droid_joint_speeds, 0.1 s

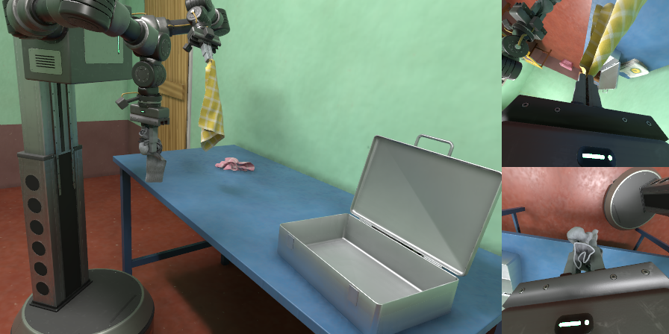R joints 97 33 -112 124 -71 -5 106, 423 -219 252, 0 0 -100, -96 28 0, 15. L joints 102 44 -76 137 -62 -11 151, 475 98 505, 45 -61 -65, 65 72 -24, 2. Torso joints 879. Base. Camera 960 -1192 541, -22 93 -29, 96 25 8

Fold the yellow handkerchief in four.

[0.01, -0.01, 0.00, 0.01, -0.01, 0.00, 0.02, 0.88, 0.00, 0.01, 0.00, 0.01, 0.00, 0.00, 0.00, 0.95, 0.000, 0.000, 0.000, -0.61]
